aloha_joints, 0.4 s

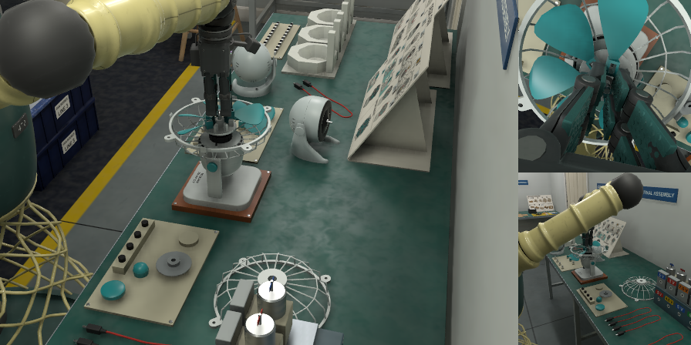R joints 121 22 74 111 115 77 76, 603 75 214, 0 0 -100, 9 -100 0, 10. Torso joints 531. Base. Camera 858 -1042 844, -13 81 -57, 99 15 -1
[2.104, 0.390, 1.286, 1.936, 2.013, 1.349, 1.332, 0.09, 0.531, 0.000, 0.000, 0.000]

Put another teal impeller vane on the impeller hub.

[2.103, 0.392, 1.284, 1.939, 2.011, 1.347, 1.333, 0.05, 0.531, 0.000, 0.000, 0.000]
